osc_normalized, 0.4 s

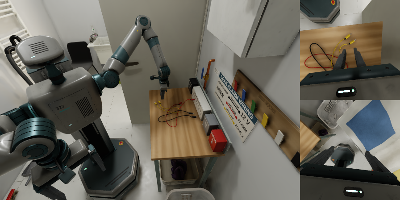R 512 -101 349, 0 0 -100, 0 -100 0, 128. L 168 597 99, -16 5 -98, -77 61 16, 32. Base. Camera 816 -8 848, -60 44 -66, 65 76 -8

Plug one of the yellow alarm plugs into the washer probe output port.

[0.000, 0.000, 0.000, 0.000, 0.000, 0.000, -1.00, -0.070, -0.068, -0.067, -0.092, 0.035, -0.422, 0.51, 0.000, 0.000, 0.000]
